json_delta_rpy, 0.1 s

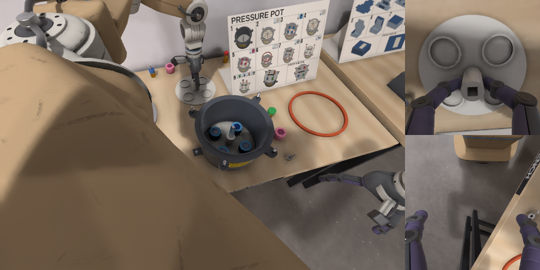R 398 -93 128, 0 0 -100, 0 100 0, 126, tips 0 -74 146, 0 74 147. L 363 548 35, 0 0 -100, 36 93 0, 26, tips 0 22 146, 0 -21 146. Base. Head 55 60. Camera 59 58 588, 28 41 -87, 82 -57 0

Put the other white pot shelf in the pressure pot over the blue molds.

{"left": {"grip": 0.07, "thumb": {"thumb_x": 0.0, "thumb_y": 5.0, "thumb_z": 1.9}, "index": {"index_x": 0.0, "index_y": -6.2, "index_z": 3.7}}}
